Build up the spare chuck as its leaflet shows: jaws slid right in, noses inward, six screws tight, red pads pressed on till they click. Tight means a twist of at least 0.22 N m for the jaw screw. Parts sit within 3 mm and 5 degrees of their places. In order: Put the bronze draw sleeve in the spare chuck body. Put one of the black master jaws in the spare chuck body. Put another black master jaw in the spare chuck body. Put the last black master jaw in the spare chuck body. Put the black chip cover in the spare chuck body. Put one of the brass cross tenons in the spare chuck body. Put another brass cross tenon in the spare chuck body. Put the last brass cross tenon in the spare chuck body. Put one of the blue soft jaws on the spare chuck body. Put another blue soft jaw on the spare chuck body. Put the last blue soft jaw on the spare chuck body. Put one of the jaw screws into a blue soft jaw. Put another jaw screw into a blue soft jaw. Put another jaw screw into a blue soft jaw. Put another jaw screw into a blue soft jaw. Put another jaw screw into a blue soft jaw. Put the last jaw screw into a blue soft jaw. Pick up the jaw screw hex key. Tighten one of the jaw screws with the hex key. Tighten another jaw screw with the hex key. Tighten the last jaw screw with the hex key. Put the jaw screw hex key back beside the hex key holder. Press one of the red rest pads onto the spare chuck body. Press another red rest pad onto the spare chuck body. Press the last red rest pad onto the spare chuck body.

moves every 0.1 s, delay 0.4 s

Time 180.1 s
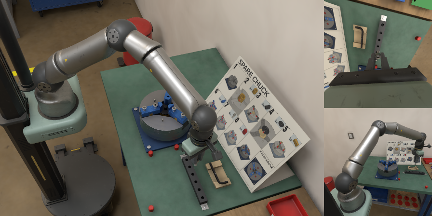C551 R532749405501600500414500449015e469663470

R481486558500519501500e466481534
R481485558500519501500e464482531
R482485558500518500500e463485528
R482487555500517501500
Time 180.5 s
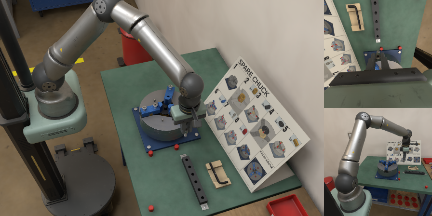C551 R524742431501600500403501475015e456652487

R484493551500516501500
R488508539500513500500
R491521527501509500500
R496522514
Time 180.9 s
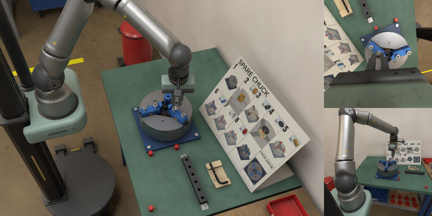C551 R516736456501600500400501503013e440645500

R499517505500501500500
R500509500
hold
hold
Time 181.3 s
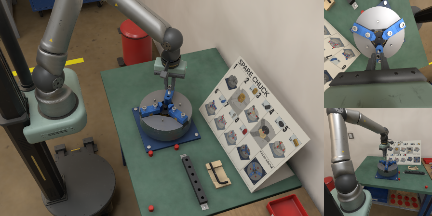C551 R511739471500600500402500520013e435645505

R500500501
hold
hold
hold
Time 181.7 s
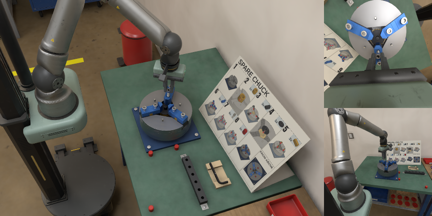C551 R511744472500600500402500521013e436646506

R500500501
R500502502
R500503502
R500504501
R500505500
R500506500
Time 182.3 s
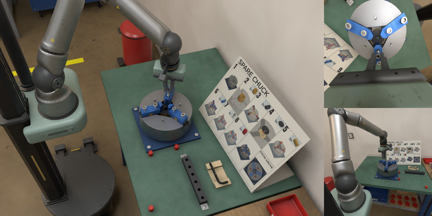C551 R511744473500600500402500521013e436646506

R500506501
R500505500
R500505500
R500506500
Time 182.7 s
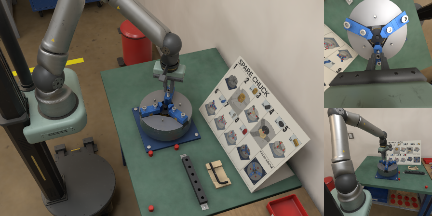C551 R511746473500600500402500521013e437647507

R500505500
R500505500
R500504501
hold
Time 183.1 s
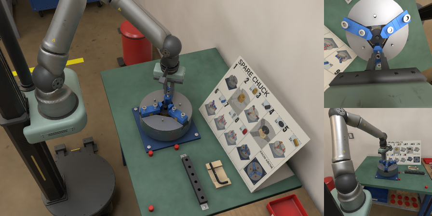C551 R511749473500600500402500521013e438648507

hold
hold
R500500500500500500510
R500500500500500500509
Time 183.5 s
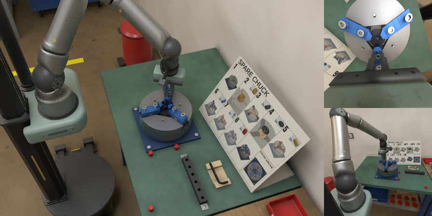C551 R511751473500600500402500521013e439648507

hold
hold
hold
hold
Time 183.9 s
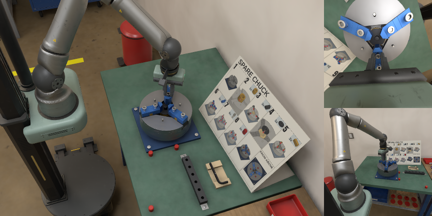C551 R511751473500600500402500521023e439648507

R500491499
R501482498500498500500
R504478491500488502500
R508480483500476504500
R512489475500466505500e518503485
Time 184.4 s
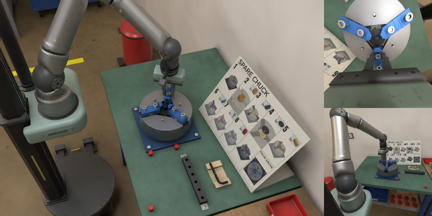C551 R511749473500600500402500521022e438648507

R513499470499460506497
R515504468498457506500
R516504467497456506500
R516504466496456505500
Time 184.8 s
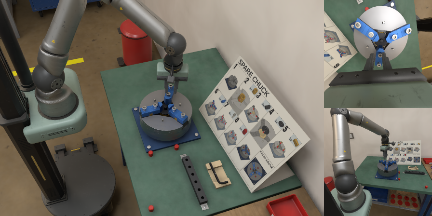C551 R514741466496600499401496488022e441647501

R517504466495456504500
R517503466495456503500
R517503467494455502500
R518504467493455501500e505501487
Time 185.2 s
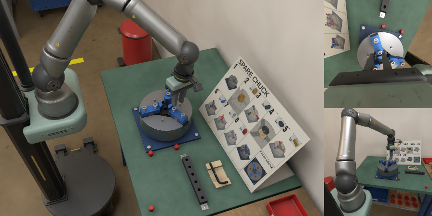C551 R521743452490599490430485430022e451650494

R519503467493456500500e503500485
R520503467494456499500e501497479
R520503467494456498497
R520503468494456497500
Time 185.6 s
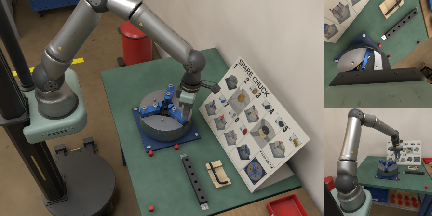C551 R528745437498597476490476403019e455652487

R520503470495455496500
R520503470496455495500
R520503471496456494500
R519503473498457493500
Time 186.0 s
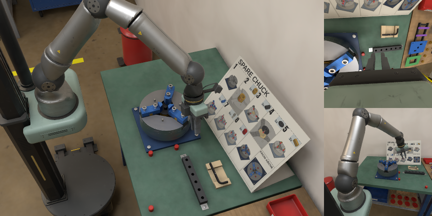C551 R536746424515595472545469416016e455651480

R518503474499457493500
R517510475500459493500
R516520477501461493500
R512532482501470495500
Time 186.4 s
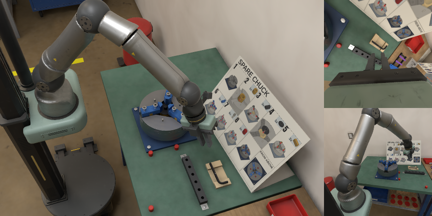C551 R546748410539591487587459471016e452651453

R507541489501482496500
R504544498501491498500e510528477
R501542499e510522486
R500532501e508516491
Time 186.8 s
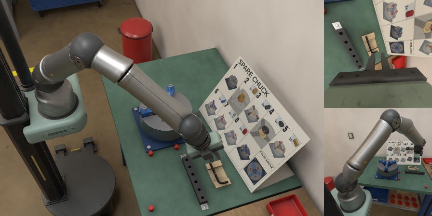C551 R552754400547588509586452517016e451659432

R499520500e504510494
R499510500e502505497
Re501501500
hold
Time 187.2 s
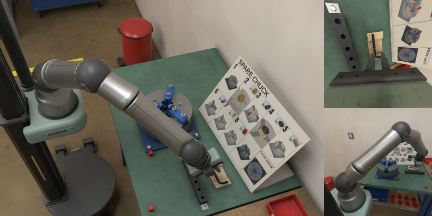C551 R553772399547587515582450527016e455671420

hold
hold
hold
hold
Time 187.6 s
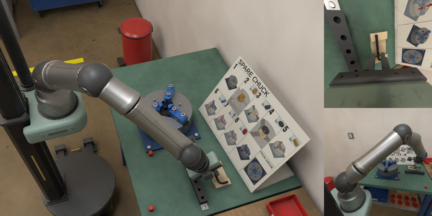C551 R553776399548587515582450527016e456674419

R503505502
R506511503
R507513503
R505510502
R503505501
hold
R500500500
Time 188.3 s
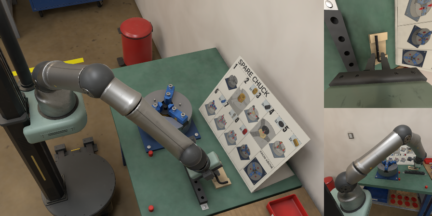C551 R554779399547587515582450527016e459677419

R500500500500500500484
hold
hold
hold
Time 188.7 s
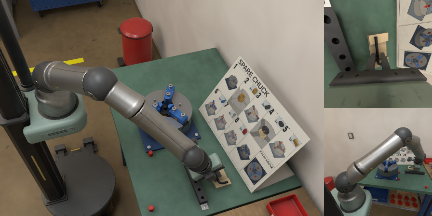C551 R556781400547587515582450527016e459678419

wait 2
R500492500
R499482500
R498468502500500501500
R495457506499499504500
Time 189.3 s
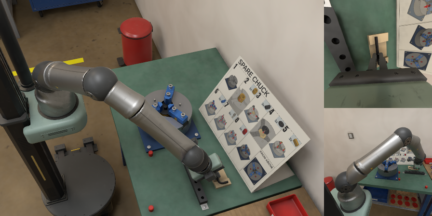C551 R556781400547587515582450527007e459678419

R488453517496496511500
R480457527493493518500
R472467537490491524500
R466476542488490529500
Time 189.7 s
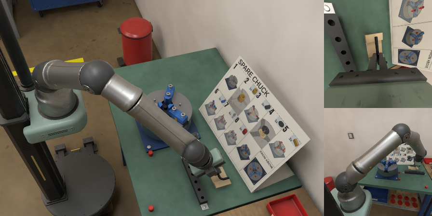C551 R555771400546587515583451527007e457673421

R464481544485489531500
R463483544483489531500
R463483544482489531500
R464482544481489530500
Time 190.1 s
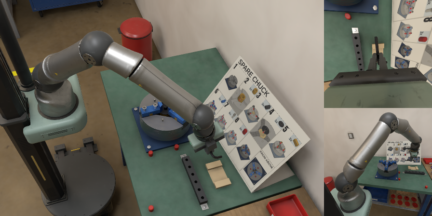C551 R543753416513599506589486543007e458659443

R464481544479489529500
R465479544478488528500
R469480541479489525500
R473483537480491522500
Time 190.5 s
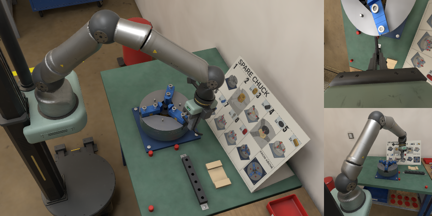C551 R527745435470593478576537553007e462657462

R478493530483493518500e507510534
R484503523487494514500
R491509513492496508500
R496512504
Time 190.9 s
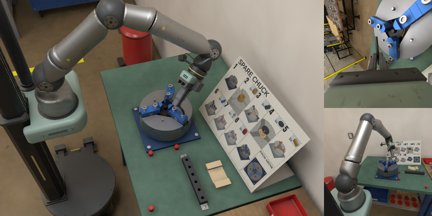C551 R514737453446565447547576545007e464659479

R499508501
hold
hold
hold
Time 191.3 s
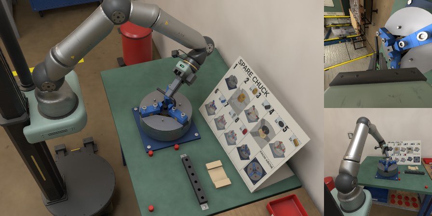C551 R509740459442550436534587537007e467662487

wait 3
R500501500
R499503500
R499505501
R500505501
R500505500
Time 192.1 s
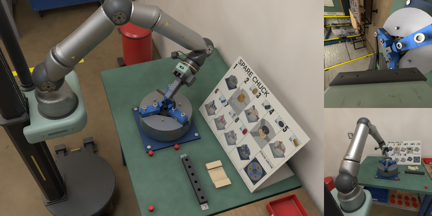C551 R509740459442550436534586537007e467663487

R500505500
R500504500
hold
hold
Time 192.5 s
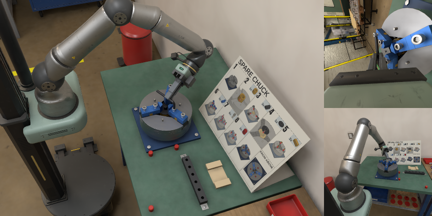C551 R509743460442550436534586537007e468663487

R500500500
hold
hold
hold
R500500500500500500515
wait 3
R500500500503500498500
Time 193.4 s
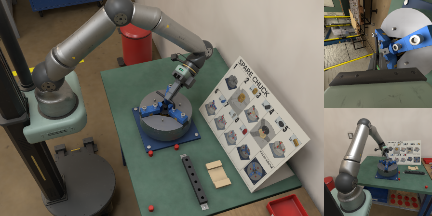C551 R509743460442550436534586537007e468664487

R500501500510500491500
R500501500518500484500
R500501500525500478500
R500502500529500474512
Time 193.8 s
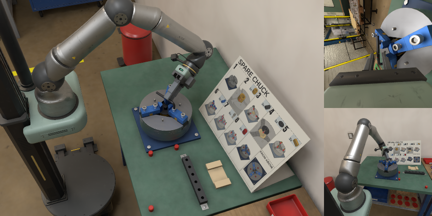C551 R509743460442551436534586538022e468663487

R501502501530500473500
R501502502529500474536
R502503502527500476500
R502503505521500481516
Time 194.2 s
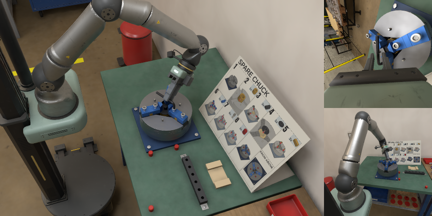C551 R509744460460580456554559560022e452648476

R503502514511500491500
R508501523
R516501529501500500500
R525501526
